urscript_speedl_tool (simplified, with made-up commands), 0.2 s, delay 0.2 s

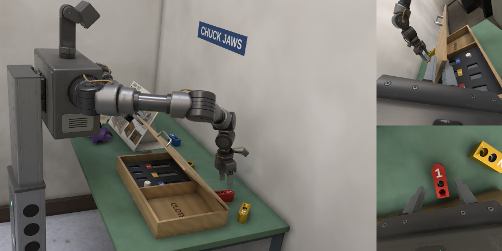R 255 789 1456, 17 98 6, 35 0 -94, 65. L -135 627 1656, 59 18 -79, -61 74 -29, 14. Base. Camera 880, 4 35 93, 99 -12 0

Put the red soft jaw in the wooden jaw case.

right: speedl(in_tool([-0.015, 0.000, 0.068, -0.01, 0.00, 0.04]), a=5)
right: rq_move(127)
left: speedl(in_tool([0.000, 0.000, 0.000, 0.00, 0.00, 0.00]), a=5)
left: rq_move(225)
set_base([0.000, 0.000, 0.00])
